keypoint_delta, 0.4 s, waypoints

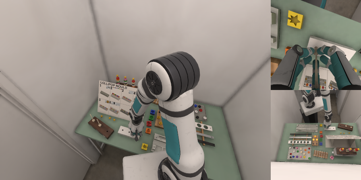R 7 794 347, 0 100 0, -59 0 81, 22, tips 0 -19 147, 18 -6 147, 11 15 147, -11 15 146, -18 -6 147. Base. Camera 878, 0 72 70, 100 0 0

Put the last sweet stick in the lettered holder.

R500500500492500511508500489t500508500i492503500m496493500r504494500l508503500 B500500500
